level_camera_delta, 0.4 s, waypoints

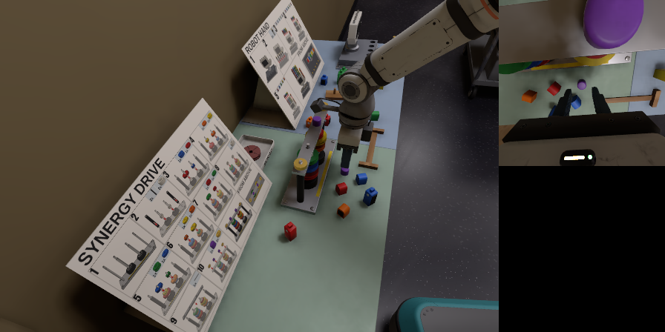R 184 575 532, 0 100 0, 38 0 93, 38. Camera 638, -9 73 67, 99 12 0

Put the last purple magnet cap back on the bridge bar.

R500550500499500500500
